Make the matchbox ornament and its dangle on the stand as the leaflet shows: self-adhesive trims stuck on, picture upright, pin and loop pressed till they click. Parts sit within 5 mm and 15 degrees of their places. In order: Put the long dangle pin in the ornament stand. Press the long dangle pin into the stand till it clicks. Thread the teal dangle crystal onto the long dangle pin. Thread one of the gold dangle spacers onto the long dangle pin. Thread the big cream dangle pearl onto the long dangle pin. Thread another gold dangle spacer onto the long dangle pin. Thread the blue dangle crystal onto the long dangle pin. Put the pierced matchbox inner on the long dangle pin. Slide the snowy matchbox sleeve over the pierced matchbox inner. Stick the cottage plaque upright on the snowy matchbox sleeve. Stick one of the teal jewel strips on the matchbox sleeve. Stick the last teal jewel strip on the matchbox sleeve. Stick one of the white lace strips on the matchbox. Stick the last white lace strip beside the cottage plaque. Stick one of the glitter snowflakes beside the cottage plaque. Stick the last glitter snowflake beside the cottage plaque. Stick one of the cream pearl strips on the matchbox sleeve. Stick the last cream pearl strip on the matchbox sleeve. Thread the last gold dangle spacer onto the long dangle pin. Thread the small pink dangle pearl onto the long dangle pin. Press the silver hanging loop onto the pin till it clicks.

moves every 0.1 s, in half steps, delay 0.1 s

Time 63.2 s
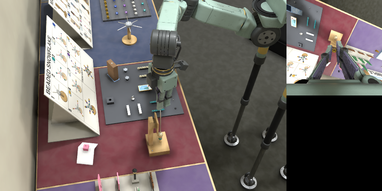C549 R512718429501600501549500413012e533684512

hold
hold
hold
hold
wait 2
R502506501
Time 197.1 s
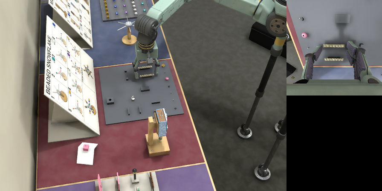C549 R501769515500600500402500483067e561707583

hold
hold
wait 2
R501490498500502500500
R500480494499504497500
R503472482493510489500
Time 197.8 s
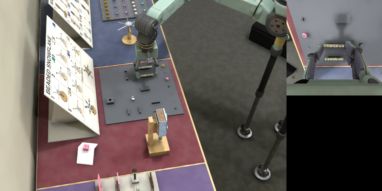C549 R501767515501600500401501484063e561706583

R503474469486514482500
R506478462483520477500
R506478457482522474500
R506476457482522474500
R506478457482522474500
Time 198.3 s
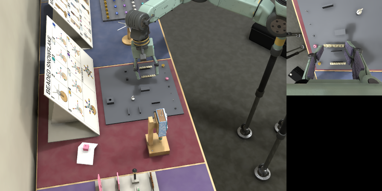C549 R503761505520597484402520499063e557709576

R506480457481522476500
R507480458481522476500
R507478460482522474500
R507478458482522474500
R507480458482522474500
